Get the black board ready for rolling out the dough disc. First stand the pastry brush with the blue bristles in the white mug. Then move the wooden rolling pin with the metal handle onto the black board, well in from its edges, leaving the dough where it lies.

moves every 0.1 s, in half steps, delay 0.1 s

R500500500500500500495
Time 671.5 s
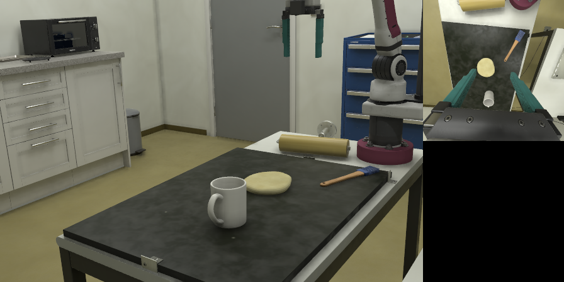C516 R560531568500600500580500440080

R503508497
R507518492500500500490
R512536485500502500500
R517554479501506498496
R526572472503512497500
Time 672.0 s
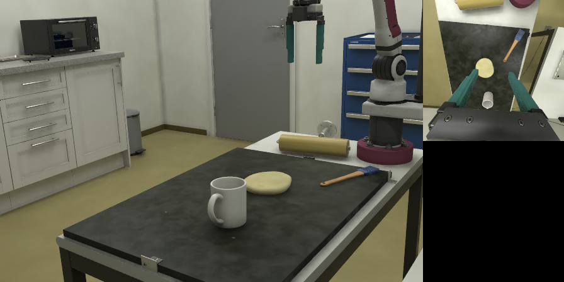C516 R562538565501600500579500439066

R531586469504518495495
R535594466504520495500
R537596465503522493495
R535596464503522493500
R534598468504522495495
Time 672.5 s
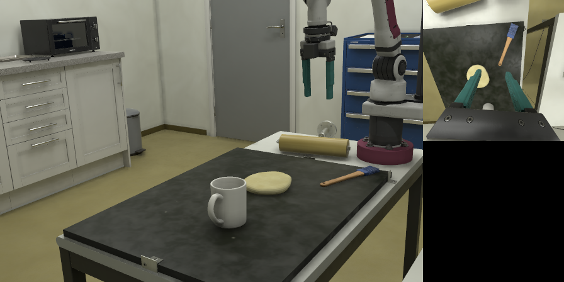C516 R570560557505600504569499427056

R530600473504522495500
R528602479502522494495
R524598483502520494500
R520590488501516496500
R516578491501510498500
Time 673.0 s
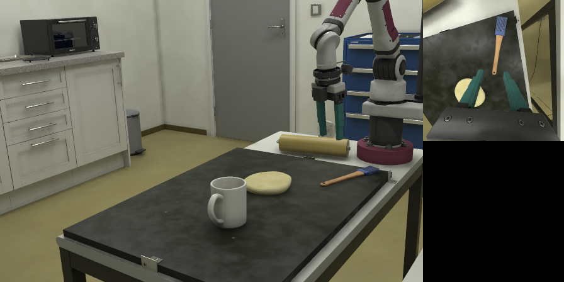C516 R577588551511599507553500415046

R512566496
R508550501498502499500
R504534501
R502518501
R502508501
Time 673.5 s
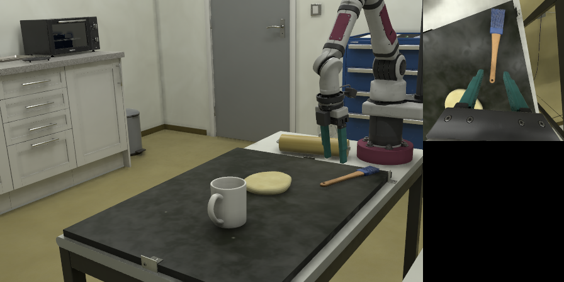C516 R579599551512599507551500414046

hold
hold
R498502499
R500510500
R503522503
R507536505
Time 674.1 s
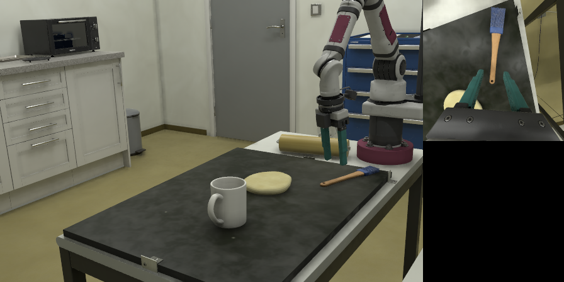C516 R579600551512599507551499414046

R509548505
R509548505
R505540504
R504530501
R504524501
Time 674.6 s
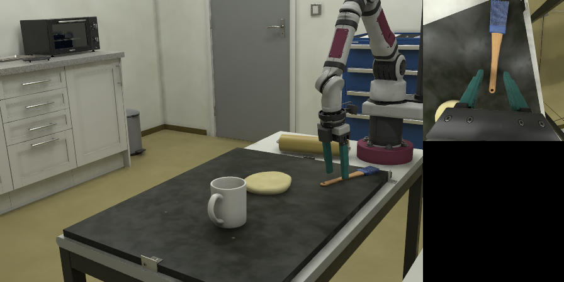C516 R581611552512599507551500414046

R504514501
hold
hold
R500500500500502500460
R500500500500502500460
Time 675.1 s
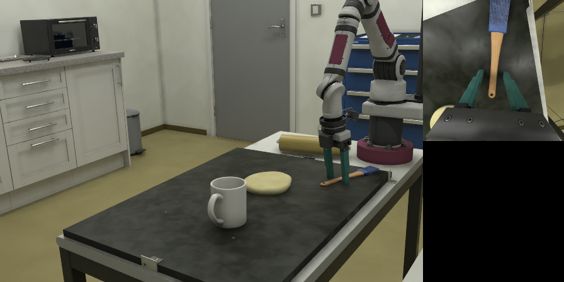C516 R582614553512599507551499414046

R500500500500500500460
R500498500500500500467
hold
R500500500
R498498499
R496486499
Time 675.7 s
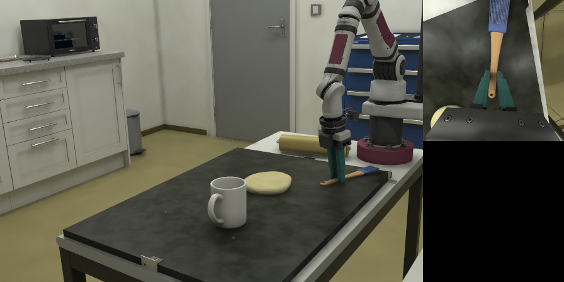C516 R582614553512599507551499414016

R494472498499500502500
R497454497496500509500
R497440497491500518500
R499434497487498523500
R498436499488498521500
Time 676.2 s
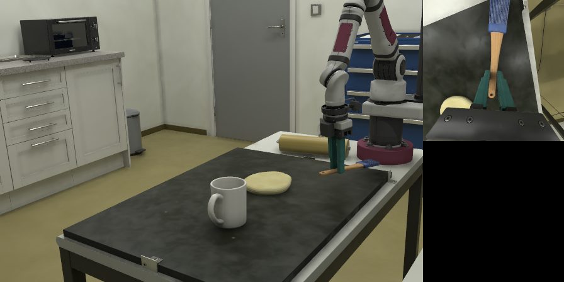C516 R581605552505600503550500414016

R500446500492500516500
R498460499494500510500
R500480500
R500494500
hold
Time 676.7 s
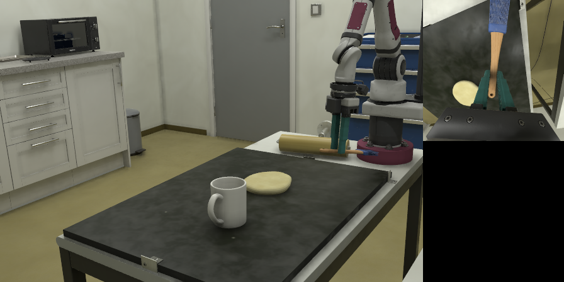C516 R581593552492600495551499414016

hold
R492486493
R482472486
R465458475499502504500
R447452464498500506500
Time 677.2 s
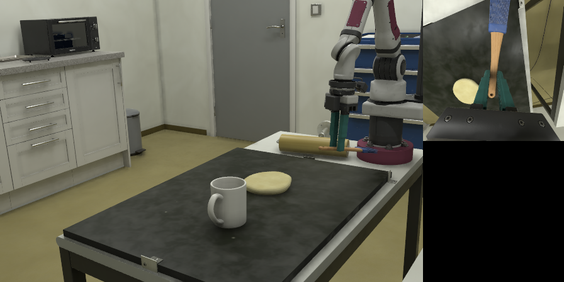C516 R578590550493600495551500414015

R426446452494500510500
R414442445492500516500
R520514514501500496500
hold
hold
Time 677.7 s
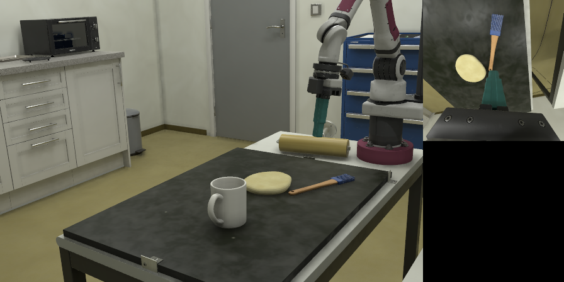C516 R568582543488599493551500414000

hold
hold
R491504496503500499540
R480508492503500497540
R470516488506502490540
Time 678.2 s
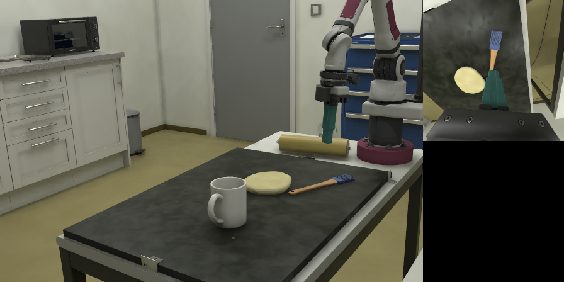C516 R571585546492600495551500414006

R465522484508504484533
R462528481510506480500
R463528479512506481500
R466528482510504485500
R473528487507504488500
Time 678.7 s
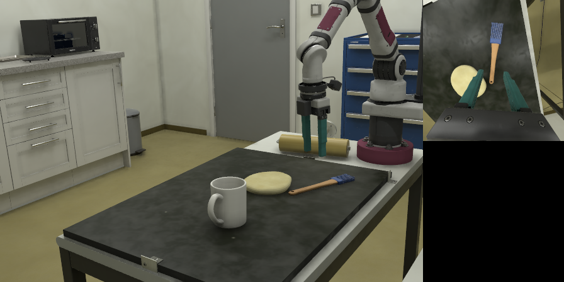C516 R562592541508600505547500412046

R478530491504502491500
R484532492
R489528496500500500500
R496522499
R500512500
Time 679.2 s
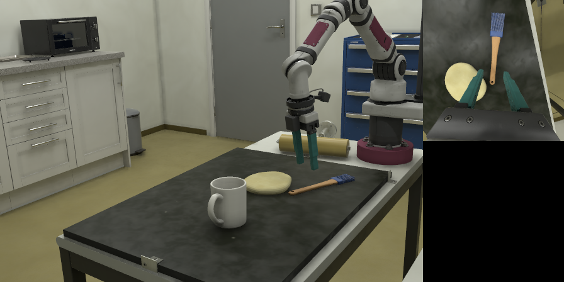C516 R558598539513599507546500411046

hold
hold
hold
R501510498
R501522498
R503538499
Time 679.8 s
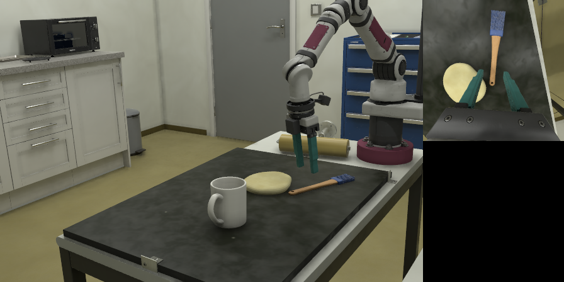C516 R558601539512599507546500411046

R504548501
R504548501
R502540501
R502532501
R502524501
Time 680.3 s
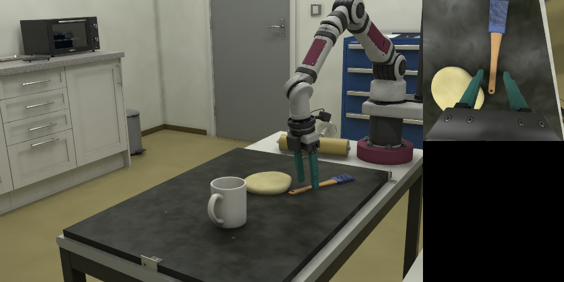C516 R559612539512599507546500411046

R502514501
hold
hold
R500498500500500500460
R500500500500500500460
R500500500500500500460
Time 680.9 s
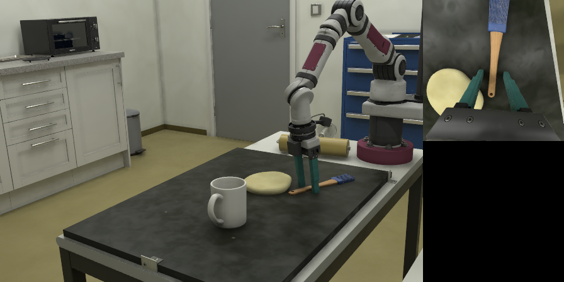C516 R559614539512599507546500411045

hold
R500500500500500500469
R500500500
R500498500
R498484499
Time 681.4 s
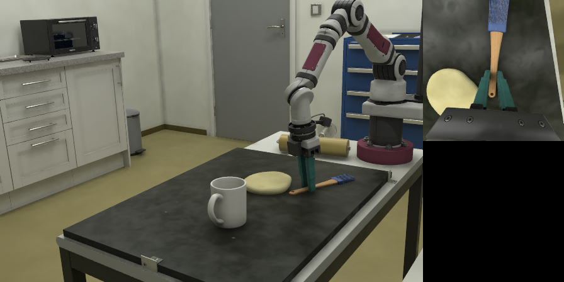C516 R559614539512599507546500411016

R498468495499498502500
R500450489494494510500
R505438483489488517500
R509432482488484521500
R509436482488484521500
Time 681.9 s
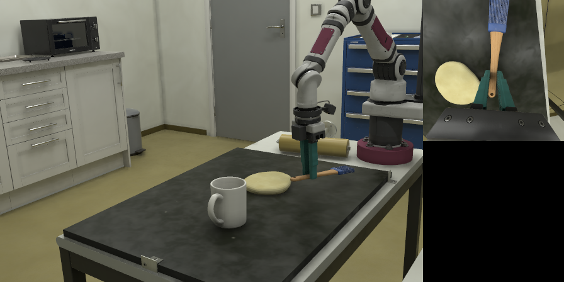C516 R560601536501600500553500415016

R508448486492488516500
R504462491494492510500
R502478494
hold
hold
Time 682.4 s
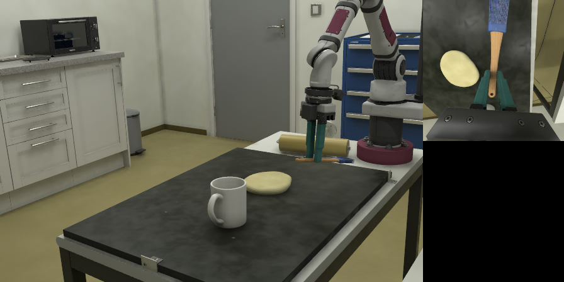C516 R561593534492600495558500419016

hold
R498488499
R495470496
R491444490499498504500
R484422485496496505500
R475406475492492510500
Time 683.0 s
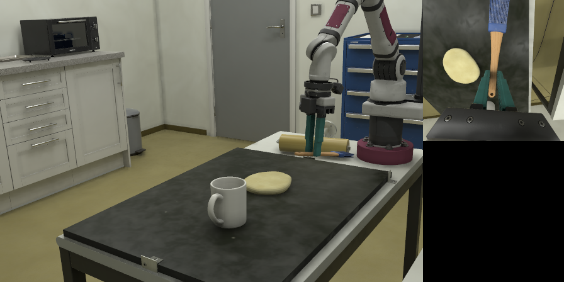C516 R560587533492599494559500419016

R467402464490488513500
R458408449486484520500
R447418438481482522500
R436432432476480523500
R429446429475480525500
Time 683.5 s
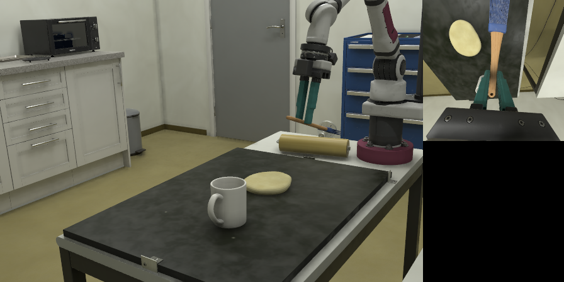C516 R551564523480596483567500426016

R426456430473480526500
R427460433471480525500
R429462436471478525500
R429466436472478523500
R427468439470478521500
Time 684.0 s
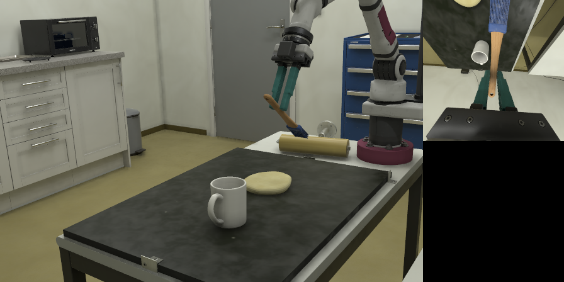C516 R533552506467584457579500439016

R425468445469480520500
R425468451467480519500
R424474453467480519500
R422490452470482516500
R420510452476486512500
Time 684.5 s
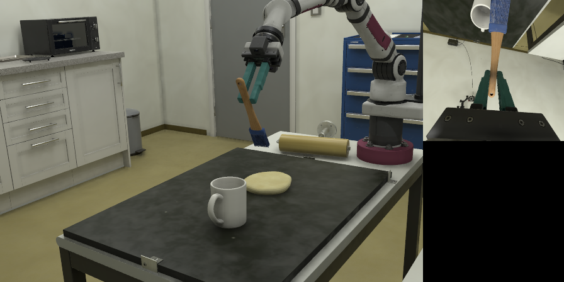C516 R513544491466563430590500457016

R431528458482492508500
R445538466489496506500
R462538477
R476532484
R488520493
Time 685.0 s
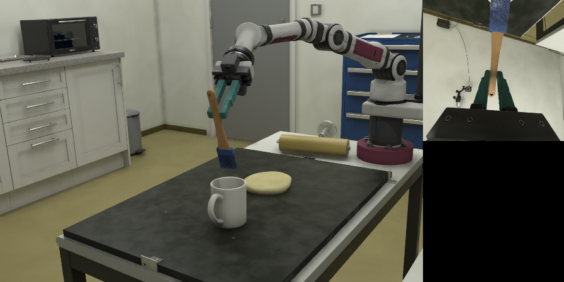C516 R500551482468554422593501462016

R494508498
hold
hold
R508510501
R516524502
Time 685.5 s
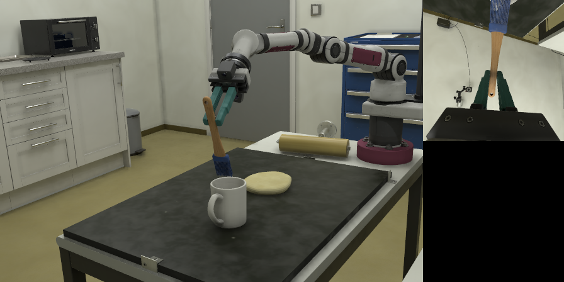C516 R499553482467553422592501462016

R520544510
R518560515
R512574520
R507580520
R504572517
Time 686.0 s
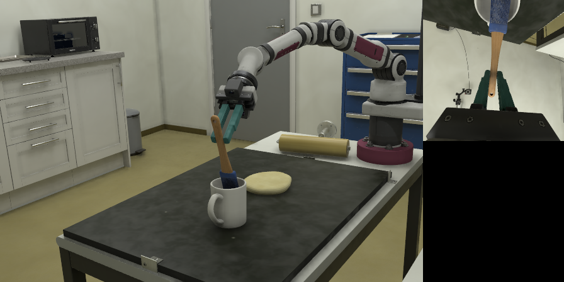C516 R502565484467553422592501462016

R506556513
R505542508
R504532506
R501518503
hold
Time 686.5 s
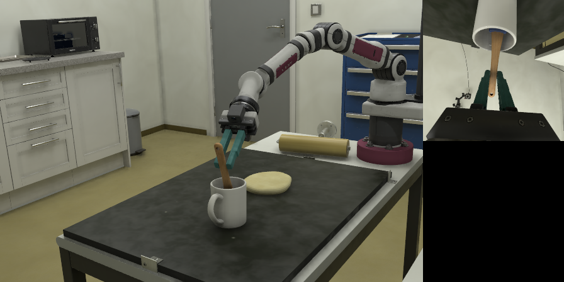C516 R503578487467553422592501462016

hold
hold
hold
R500500500500500500531
hold
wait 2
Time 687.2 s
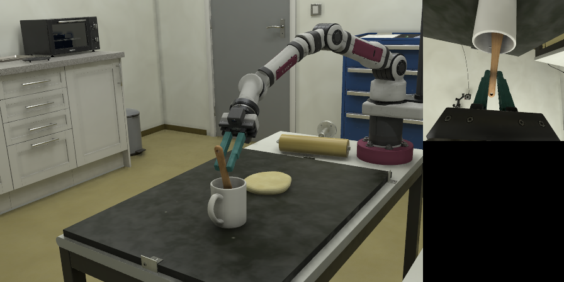C516 R503579487467553422592501462016

hold
hold
R502492505
R506480513
R510464523
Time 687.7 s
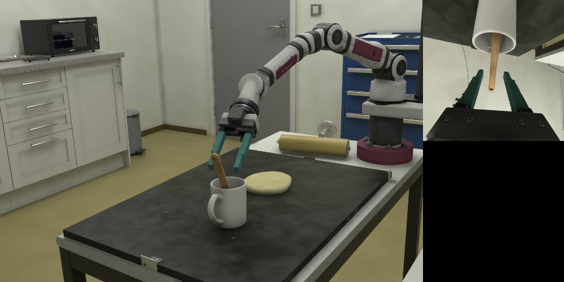C516 R503579487468553422592501462047

R516448536
R523440556501500498500
R532442577503500497500
R544454590504498495500
R551472599507498494500
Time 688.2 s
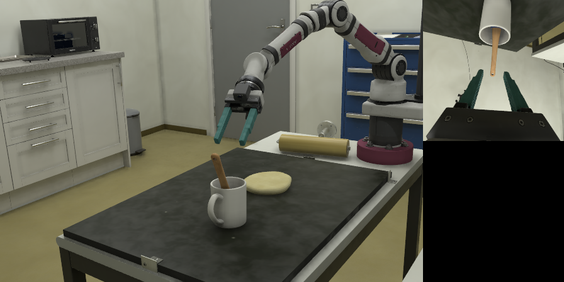C516 R509565502467554422592500461047

R554486603510498491500
R556494604513498490500
R555498605513498488500
R555502607515498489500
R553502607516498487500
